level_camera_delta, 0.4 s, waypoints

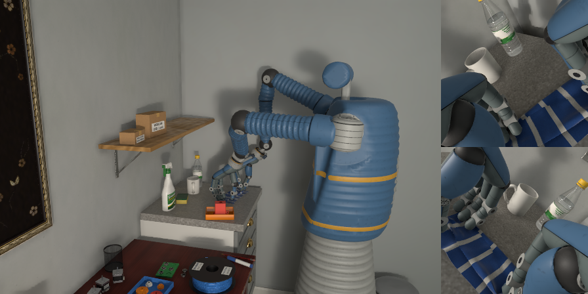R 140 733 2186, 1 100 0, -99 1 17, 0, tips 26 65 199, 38 79 200, 7 77 198, -22 81 193. L 42 737 2026, 10 99 -6, 83 -11 -55, 41, tips 26 -41 198, 37 -108 200, 7 -108 199, -22 -108 194. Camera 1637, 0 21 98, 100 0 0

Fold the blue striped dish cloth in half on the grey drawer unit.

R500500499500500500501t504529489i498486494m501496497r500500500 L497502501500500500501t500500500i500497500m500500500
